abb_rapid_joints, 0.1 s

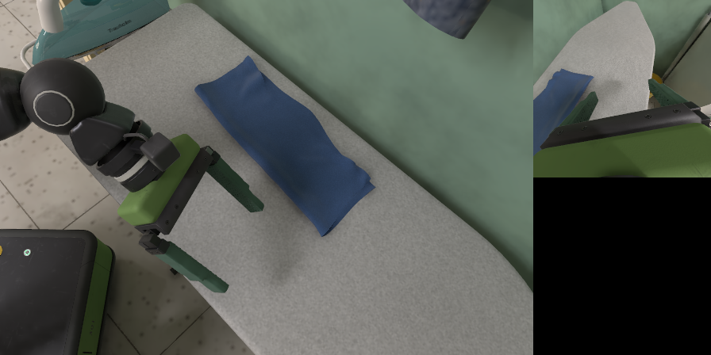R joints 80 13 -35 -55 -141, 48 -690 970, -36 -64 -67, -92 36 15, 110. Torso joints 643. Camera -92 -706 1462, 43 -5 -90, 0 -100 5
MoveAbsJ [80.1,13.4,-34.9,-55.1,-141.1], vmax, fine, tool0;
g_MoveTo 109.5;
Set_torso [642.6];

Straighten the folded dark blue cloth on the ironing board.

MoveAbsJ [80.2,14.8,-34.6,-55.5,-141.4], vmax, fine, tool0;
